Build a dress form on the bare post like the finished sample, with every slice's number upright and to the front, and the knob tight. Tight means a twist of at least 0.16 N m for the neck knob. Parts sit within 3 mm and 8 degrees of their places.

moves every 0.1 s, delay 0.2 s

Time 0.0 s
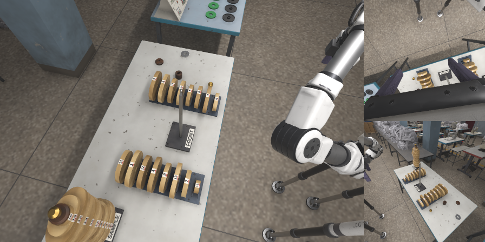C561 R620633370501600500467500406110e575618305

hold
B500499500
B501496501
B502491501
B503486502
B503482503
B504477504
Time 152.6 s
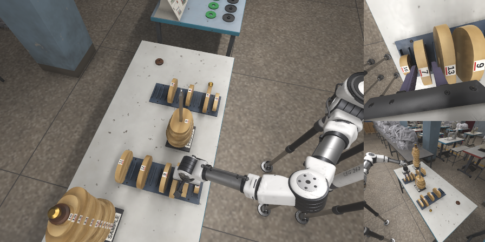C561 R511742307499600500403499522035e590645281

R500500500
hold
hold
hold
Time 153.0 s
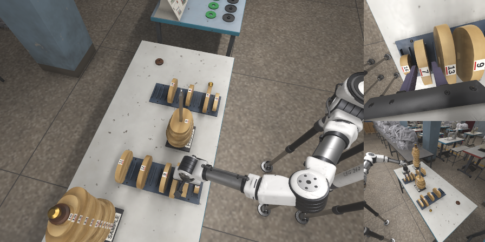C561 R511742307499600500403499522035e590645281

hold
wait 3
R499495500
R499488500
R500477499
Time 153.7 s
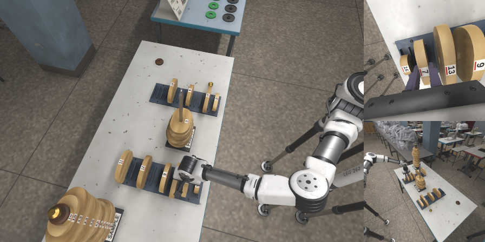C561 R511742307500600500403500522020e590645281

R501468499e504480499
R500462500e505475500
R500460500
R500460500
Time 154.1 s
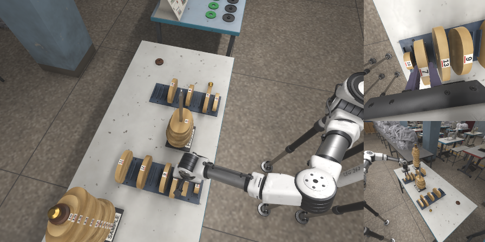C561 R511734307499600500403499522020e591641280

R501459500500500502500
R501460502501499507500e518476494
R501462503502497512500e526475490
R501466504503497516500e531479487
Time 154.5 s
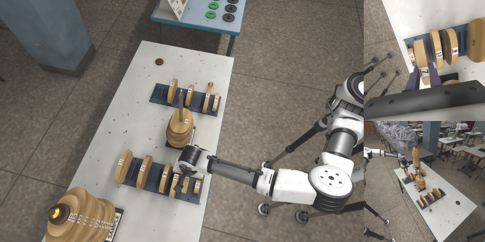C561 R511716307497600500403497522020e594632279

R501471505503497518500e534490484
R501473504503496519500e536499482
R501473504504496519500
R501472505504496519500
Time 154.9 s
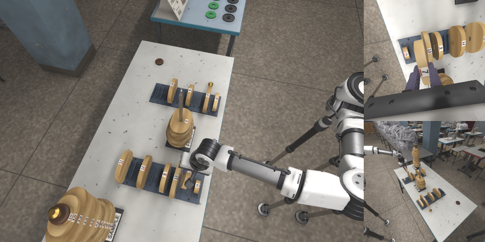C561 R512703309475597502405475518020e606624275

R501473507503497519500e531502488
R501472508503497519500e530510487
R501471509503497519500e527511489
R499471510503497519500e523507492
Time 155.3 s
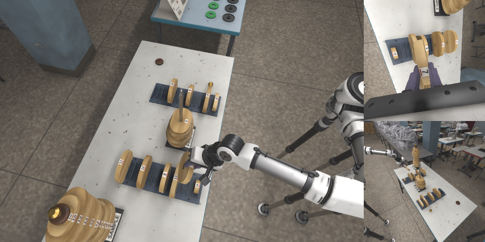C561 R512691311450586504414450512020e620624270

R498470513503498519500e519506494
R496470515503498519500e516510493
R496469517503498520500e510516494
R495469520503499520500
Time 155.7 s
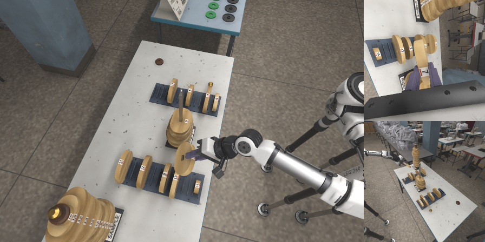C561 R511679316429570505430429506020e630627266

R495468523503499520500
R494469526502499519500
R493468530502499519500
R493468533502500520500
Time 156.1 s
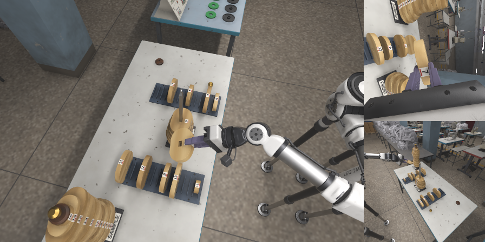C561 R509666324412548505452412502020e632635264

R493467534501500520500
R494469536501501520500
R496472538502502518500
R499481538502503515500e471523511
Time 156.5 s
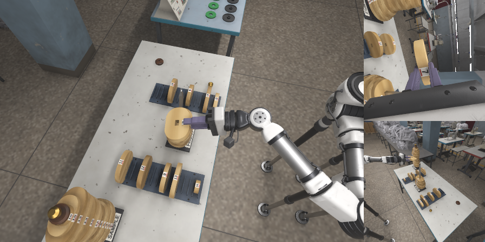C561 R506653337403523505477403501020e623648264

R501488537501505511500
R505497537500506507500
R507503537501507505500
R508507536501507503500
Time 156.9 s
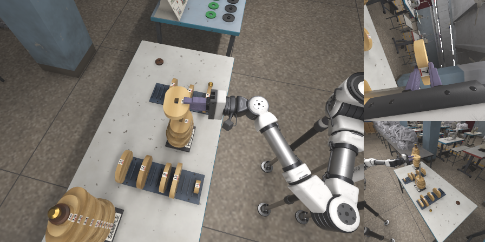C561 R506646352401504510496400500020e611657268

R508508533500507502500
R507506526500506501500
R505504517500504501500
R502502508
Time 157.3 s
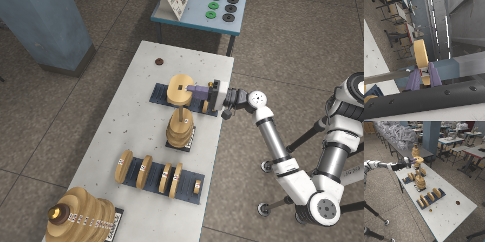C561 R509649366402500520500400500020e604663272

R500500503500501500500
hold
hold
R500500499
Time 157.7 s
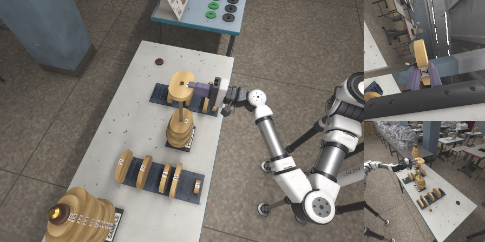C561 R509649369403500523500400499020e602665274

R500502500
R500506500e501501500
R499510500
R499512500
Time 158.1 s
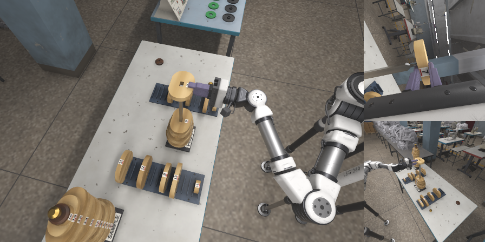C561 R509650369403500523500400499020e602665274

R500514500
R500514500
R500514500
R499514500
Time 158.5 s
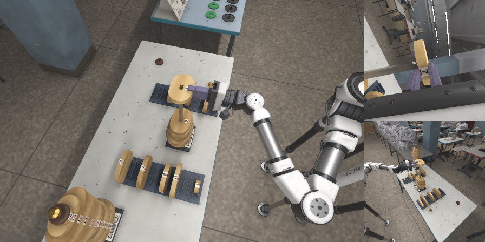C561 R509655369403500523500400499020e603668274

R500515500
R500517499
R500522499
R500529499
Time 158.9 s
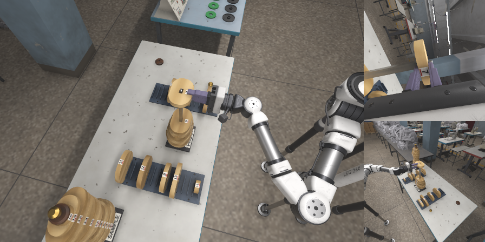C561 R509661369403500523500400499020e604673274

R500537499e511526504
R500543499e514529504
R500546499e516530506
R499546499
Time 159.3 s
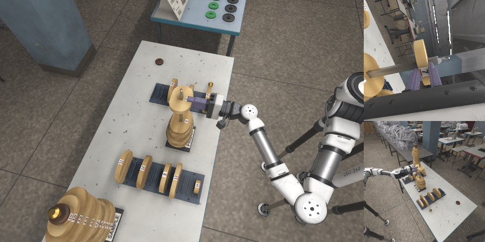C561 R509674369403500523500400499020e607682275

R499545499
R499544499
R500538499
R500529499
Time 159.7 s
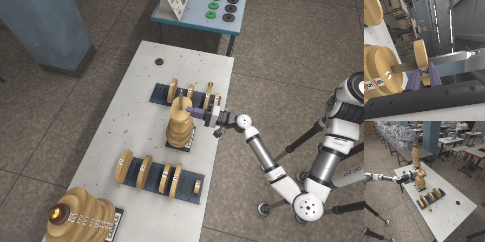C561 R509690369403500523500400499020e614694279

R500520499
R500514499
R500509499
R500504499
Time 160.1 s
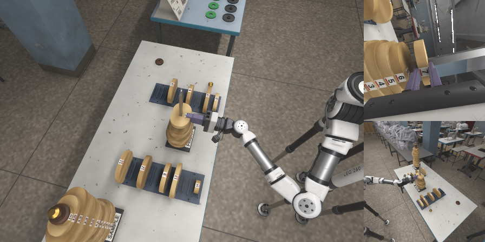C561 R509702369403500523500400499020e619702282

hold
hold
R500500499500500500515
R500500499500500500505
hold
